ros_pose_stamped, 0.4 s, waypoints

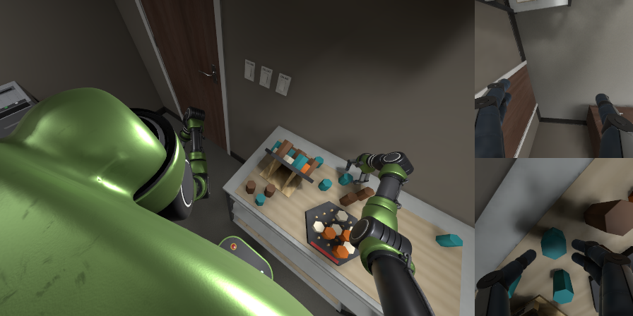R 756 -182 96, 0 0 -100, -66 -75 0, 54, tips 0 -36 146, 12 35 146, -12 35 147. L 389 622 87, 15 19 -97, -98 18 -11, 126, tips 0 75 145, 12 -74 147, -12 -74 147. Base. Camera 90 45 849, 42 34 -84, 62 -78 0
right_pose: {position: {x: 0.7563, y: -0.1818, z: 0.0963}, orientation: {x: 0.936, y: -0.351, z: 0.001, w: 0.001}}
right_gripper: {position: 0.0541}
right_thumb: {thumb_x: 0.0000, thumb_y: -0.0361, thumb_z: 0.1455}
right_index: {index_x: 0.0115, index_y: 0.0353, index_z: 0.1465}
right_middle: {middle_x: -0.0115, middle_y: 0.0348, middle_z: 0.1466}
left_pose: {position: {x: 0.3890, y: 0.6217, z: 0.0873}, orientation: {x: -0.640, y: 0.759, z: 0.024, w: 0.117}}
left_gripper: {position: 0.1261}
left_thumb: {thumb_x: 0.0000, thumb_y: 0.0752, thumb_z: 0.1454}
left_index: {index_x: 0.0115, index_y: -0.0741, index_z: 0.1465}
left_middle: {middle_x: -0.0115, middle_y: -0.0741, middle_z: 0.1465}
base: {forward: 0.0000, left: 0.0000, turn_left: 0.000}

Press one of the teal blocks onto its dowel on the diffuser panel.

right_pose: {position: {x: 0.7558, y: -0.1820, z: 0.0733}, orientation: {x: 0.936, y: -0.351, z: 0.001, w: 0.001}}
right_gripper: {position: 0.0554}
right_thumb: {thumb_x: 0.0000, thumb_y: -0.0369, thumb_z: 0.1455}
right_index: {index_x: 0.0115, index_y: 0.0364, index_z: 0.1465}
right_middle: {middle_x: -0.0115, middle_y: 0.0357, middle_z: 0.1466}
left_pose: {position: {x: 0.3892, y: 0.6216, z: 0.0873}, orientation: {x: -0.640, y: 0.759, z: 0.025, w: 0.117}}
base: {forward: -0.0001, left: 0.0000, turn_left: 0.000}
